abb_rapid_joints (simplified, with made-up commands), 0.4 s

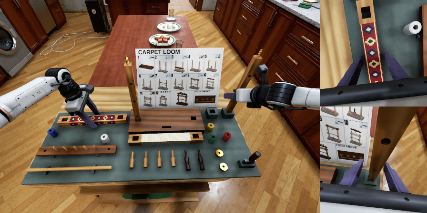R joints 89 58 -116 96 -143 35 -108, 630 -335 137, 71 2 -71, 2 -100 0, 60. L joints 60 36 -66 54 -103 77 -74, 574 310 34, 1 -17 -99, -100 -5 0, 64. Torso joints 406. Base. Head 0 49. Camera 148 0 612, 66 0 -75, 0 -100 0
T_ROB_R: MoveAbsJ [88.6,57.9,-116.0,96.4,-142.9,35.5,-107.5], v10, fine, tool0;
T_ROB_R: g_MoveTo 60.4;
T_ROB_L: MoveAbsJ [60.3,36.1,-66.4,53.6,-102.5,77.1,-74.3], v10, fine, tool0;
T_ROB_L: g_MoveTo 64.0;
Set_torso [406.0];
Set_base [0.0,0.0,0.0];
Set_head [-0.1,48.7];

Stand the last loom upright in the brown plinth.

T_ROB_R: MoveAbsJ [88.7,57.7,-116.0,95.9,-142.5,35.3,-107.9], v10, fine, tool0;
T_ROB_R: g_MoveTo 20.4;
T_ROB_L: MoveAbsJ [60.3,35.9,-66.4,53.3,-102.6,76.9,-74.3], v10, fine, tool0;
T_ROB_L: g_MoveTo 28.0;
